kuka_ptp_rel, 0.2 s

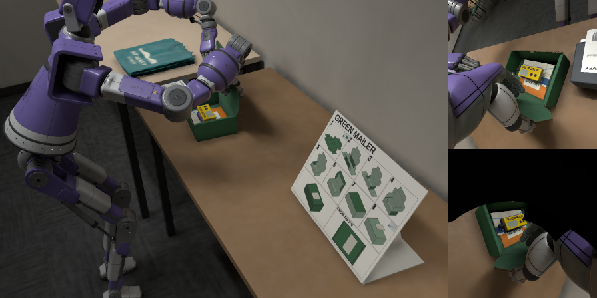R joints 95 31 -48 76 90 -97 -89, 571 -135 966, 30 0 -95, -52 84 -17, 56, tips 15 11 124, 21 82 125, 4 82 125, -13 83 121. L joints 126 37 -103 74 127 -72 -99, 575 137 966, 30 0 -95, 53 83 17, 56, tips 15 -11 124, 21 -82 126, 4 -82 125, -12 -83 122. Torso joints 409. Base. Camera 137 -1655 1818, 20 80 -57, 96 -29 -7

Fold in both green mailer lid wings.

R: PTP_REL {A1 -1.85, A2 1.81, A3 1.83, A4 4.03, A5 0.27, A6 3.11, A7 8.60}
R: GRIP(55.5)
R: SET_thumb({thumb_x -0.5, thumb_y 0.3, thumb_z 0.9})
L: PTP_REL {A1 0.92, A2 2.64, A3 -0.50, A4 4.30, A5 0.44, A6 4.73, A7 8.48}
L: GRIP(56.3)
SET_torso({t1 -2.0})
